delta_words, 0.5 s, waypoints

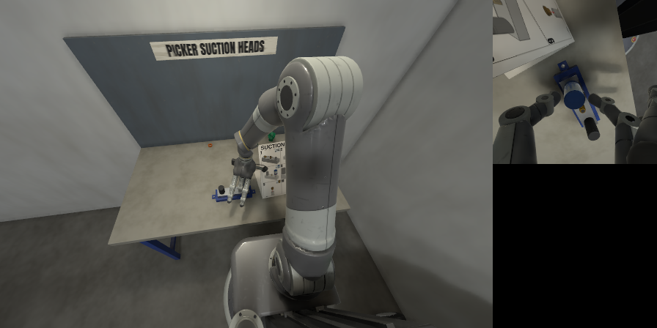R -10 719 443, -4 99 -11, -31 -11 -94, 50, tips 0 -38 176, 30 124 157, 0 35 178, -30 125 157. Base. Head -7 52. Camera 819, 0 78 62, 100 0 0

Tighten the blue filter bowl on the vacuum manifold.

R right 0 ccw 13 open 1t500499500i500500500m500500500r500500500 B500500500
